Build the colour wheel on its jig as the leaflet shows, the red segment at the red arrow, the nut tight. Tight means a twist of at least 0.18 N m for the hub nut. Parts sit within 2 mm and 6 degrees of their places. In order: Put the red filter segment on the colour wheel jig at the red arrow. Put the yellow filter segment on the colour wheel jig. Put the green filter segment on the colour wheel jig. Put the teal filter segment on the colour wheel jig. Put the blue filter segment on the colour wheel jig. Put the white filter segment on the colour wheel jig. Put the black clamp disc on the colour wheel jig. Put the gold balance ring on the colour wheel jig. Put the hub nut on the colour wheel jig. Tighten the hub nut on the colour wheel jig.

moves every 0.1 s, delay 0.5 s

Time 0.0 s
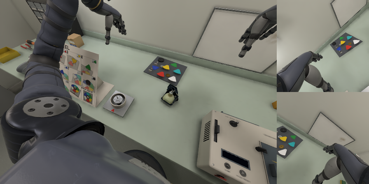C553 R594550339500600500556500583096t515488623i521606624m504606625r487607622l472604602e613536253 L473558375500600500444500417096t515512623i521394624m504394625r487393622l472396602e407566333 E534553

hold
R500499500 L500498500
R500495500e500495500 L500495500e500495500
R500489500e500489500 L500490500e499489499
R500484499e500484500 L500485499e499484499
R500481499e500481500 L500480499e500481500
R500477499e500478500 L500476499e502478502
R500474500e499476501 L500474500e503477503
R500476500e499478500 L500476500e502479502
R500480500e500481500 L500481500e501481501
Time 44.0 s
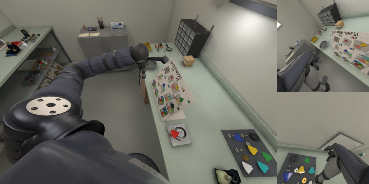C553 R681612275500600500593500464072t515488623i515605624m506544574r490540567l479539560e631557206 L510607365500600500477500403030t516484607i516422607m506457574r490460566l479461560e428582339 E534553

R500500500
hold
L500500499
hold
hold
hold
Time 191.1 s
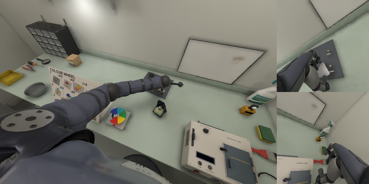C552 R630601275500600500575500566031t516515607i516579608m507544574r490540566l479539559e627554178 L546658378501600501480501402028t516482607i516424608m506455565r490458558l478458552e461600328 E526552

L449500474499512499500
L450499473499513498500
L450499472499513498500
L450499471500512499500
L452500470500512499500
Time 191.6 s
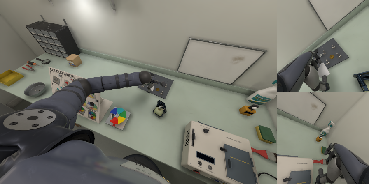C552 R630601275500600500575500566031t516515607i516579608m507544574r490540566l479539559e628554178 L520644368504600501457502410028t516482607i516424608m506455564r490457557l478458552e428595329 E526552

L455500468500512499500
L455501466500512498500
L455502465500512498500
L456506465500512499500
L459511467500512499500
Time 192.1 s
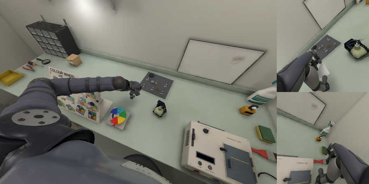C552 R630601275500600500575500566031t516515607i516579608m507544574r490540566l479539559e628554178 L494644354506600500438504422028t516482607i516424608m506455564r490458557l478458552e398582317 E526552

L465516471500511499500
L472520475500509499500
L480522482500507499500
L488520489500505499500
L495516495499503500500
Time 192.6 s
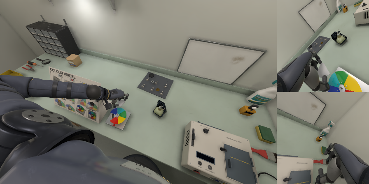C552 R630601275500600500575500566031t516515607i516579608m507544574r490540566l479539559e628554178 L470645336509600500422507438028t516482607i516424608m506455564r490458557l478458552e379559302 E526552

L499511498
L499506499
hold
L500500499
hold
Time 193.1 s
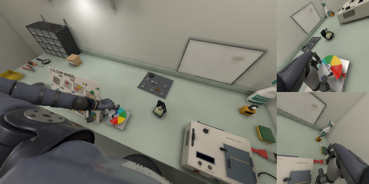C552 R630601275500600500575500566031t516515607i516579608m507544574r490540566l479539559e628554178 L457654325511599499413509451028t516482607i516424608m506455564r490458557l478458552e377552297 E526552

hold
hold
L498501500
L495503500
L496507501501499500500
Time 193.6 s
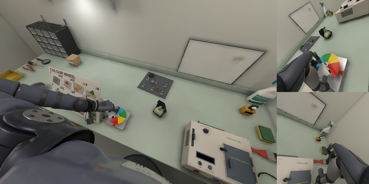C552 R630601275500600500575500566031t516515607i516579608m507544574r490540566l479539559e628554178 L456657324510599498413508451028t516482607i516424608m506455564r490458557l478458552e377554298 E526552

L498512500
L500514500500500500500
L500513500
L500508500
L500503500
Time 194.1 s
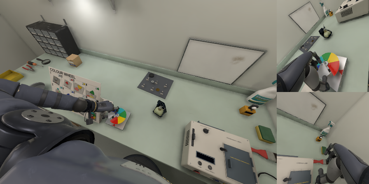C552 R630601275500600500575500566031t516515607i516579608m507544574r490540566l479539559e628554178 L455658324510599498413508451028t516482607i516424608m506455564r490458557l478458552e377554298 E526552

hold
hold
hold
L500501500
L501503499
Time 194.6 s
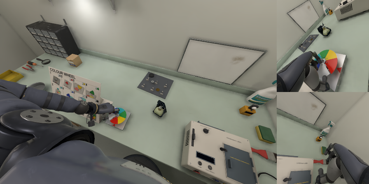C552 R630601275500600500575500566031t516515607i516579608m507544574r490540566l479539559e628554178 L455664324510599498413508451028t516482607i516424608m506455564r490458557l478458552e378558300 E526552

hold
hold
L500502500
hold
L500502500
hold
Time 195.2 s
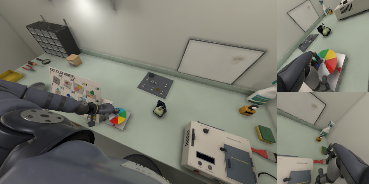C552 R630601275500600500575500566031t516515607i516579608m507544574r490540566l479539559e628554178 L455665324510599498413508451028t516482607i516424608m506455564r490457557l478458552e378559300 E526552

hold
hold
hold
Lt500497499i500503500
Lt500499500i500501500
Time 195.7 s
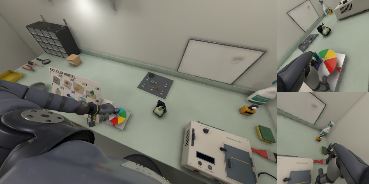C552 R630601275500600500575500566031t516515607i516579608m507544574r490540566l479539559e628554178 L455665324510599499413508451028t516483607i516424607m506455564r490458557l478458552e379560301 E526552

Lt500502500i500498500
hold
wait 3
Li500498501
L500499499i499498501
L500497499
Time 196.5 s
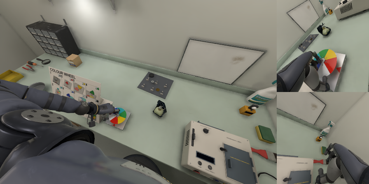C552 R630601275500600500575500566031t516515607i516579608m507544574r490540566l479539559e628554178 L455665324510599499413508451030t516484607i516423607m506455564r490457557l478458552e379560301 E526552

L500496500i499498501
L500495500
L498496500500500501500
L495498500500500504500i500501500
L492499500500500507500i500501499m500500501
L491499500499500508500m500501505r500501504l501502503
L491500499499500507500m500500506l500501503
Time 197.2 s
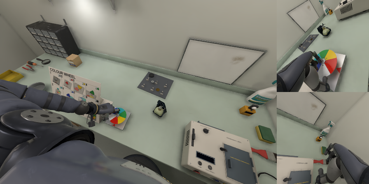C552 R630601275500600500575500566031t516515607i516579608m507544574r490540566l479539559e628554178 L455664324510599498413508451032t516485607i516421608m506455564r490457557l478458552e378559300 E526552

L491500499499501507500m500500506r500501503l500502505
L493501499499501506500m500500506r500502504l500501504
L497503499r500502504l500500503
L499504499l501500502
L499504500m500500501r500500502l501500502
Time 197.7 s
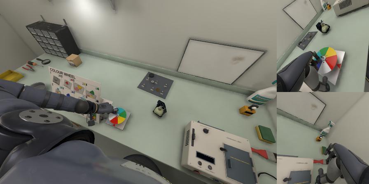C552 R630601275500600500575500566031t516515607i516579608m507544574r490540566l479539559e628554178 L451663324501600498413499451031t516485607i516421607m506456566r490458559l478459553e378557299 E526552

L500503500m500500501r500500502
L501503500
L500502499i500500501r500499501
hold
hold
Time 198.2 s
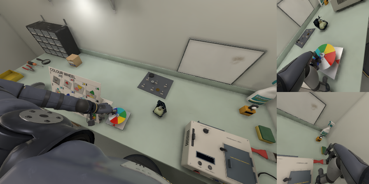C552 R630601275500600500575500566031t516515607i516579608m507544574r490540566l479539559e628554178 L449664324494600497413493451031t516485607i516421607m506456573r490461564l478460558e378557299 E526552

hold
L499501500
L499500500
L499497500
L499494500
L500493500
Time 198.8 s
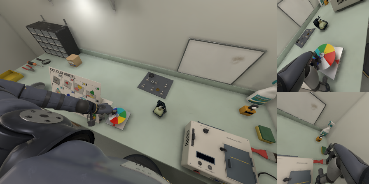C552 R630601275500600500575500566031t516515607i516579608m507544574r490540566l479539559e627554178 L449665324495600497413494451030t516485607i516422607m506456574r490460566l479461559e378557300 E526552

L500495500
L499497501
hold
hold
hold
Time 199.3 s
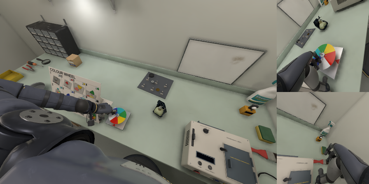C552 R630601275500600500575500566031t516515607i516579608m507544574r490540566l479539559e628554178 L449664323495600497413494451031t516485607i516421608m506456574r490460566l479461559e377556299 E526552

hold
hold
L503490500
L506479501
L510466502500499500500
L513456504500497500500
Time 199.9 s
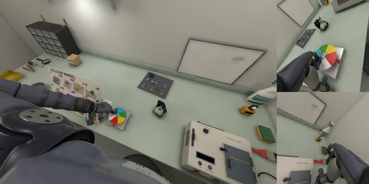C552 R630601275500600500575500566031t516515607i516579608m507544574r490540566l479539559e628554178 L448662324494600497413494451031t516485607i516421608m506456574r490460566l479461559e377555298 E526552

L520454509501496499500
L526458514501497499500
L529462520500497499500
L530465524500497499500
L531466524501496499500
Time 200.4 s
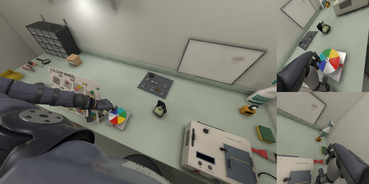C552 R630601275500600500575500566031t516515607i516579608m507544574r490540566l479539559e628554178 L452651324495600497413494450031t516485607i516421608m506456574r490460566l479461559e376551296 E526552

L532466523501496499500
L532466523501496499500
L531466523501496499500
L531466523501497499500e521517529
L531467523501497498500
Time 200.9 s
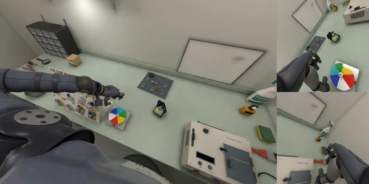C552 R630601275500600500575500566031t516515607i516579608m507544574r490540566l479539559e628554178 L466630334496600498417496445031t516485607i516421608m506456574r490460566l479461559e377550297 E526552

L531468523501496499500
L530470522501496499500
L526472520501497499500
L521476516501498499500
L517481512
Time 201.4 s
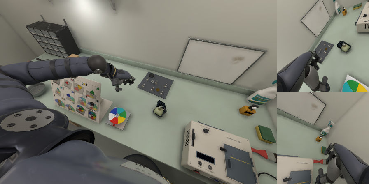C552 R630601275500600500575500566031t516515607i516579608m507544574r490540566l479539559e628554178 L483612346498600499420498439031t516485607i516421608m506456574r490460566l479461559e385562310 E526552

L513486509500499500500
L508491506500499500500
L505494504
hold
hold
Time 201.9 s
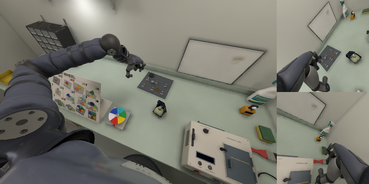C552 R630601275500600500575500566031t516515607i516579608m507544574r490540566l479539559e627554178 L496598356500600500424500435031t516485607i516421608m506456574r490460566l479461559e400567325 E526552

L500500500
hold
hold
B500500504
B500500510
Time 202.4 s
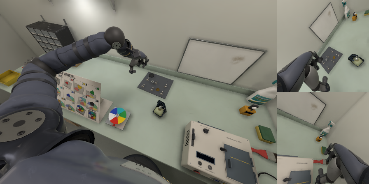C552 R630601275500600500575500566031t516515607i516579608m507544574r490540566l479539559e628554178 L500593359500600500425500434031t516485607i516421608m506456574r490460566l479461559e406567329 E526552

B500500519
B500500527
R499500501 B500500534
L498500500 B500500540
R499500501 B500500547
L499500500 B500500554
B500500560
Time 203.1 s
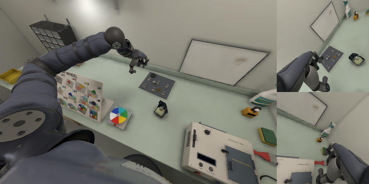C552 R630601275500600500575500566031t516515607i516579608m507544574r490540566l479539559e627554178 L500593359500600500425500434031t516485607i516421608m506456574r490460566l479461559e405567329 E526552

B500500565
L499500500 B500500569
B500500573
R500499500 B500500577
B500500580
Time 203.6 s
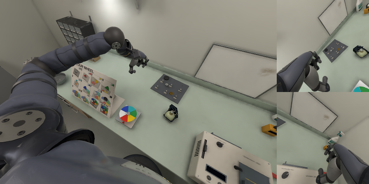C552 R630601275500600500575500566031t516515607i516579608m507544574r490540566l479539559e628554182 L500593359500600500425500434031t516485607i516421608m506456574r490460566l479461559e403567327 E526552

R499499501 L499500500 B500500583
B500500584
B500500585
B500500585
B500500585
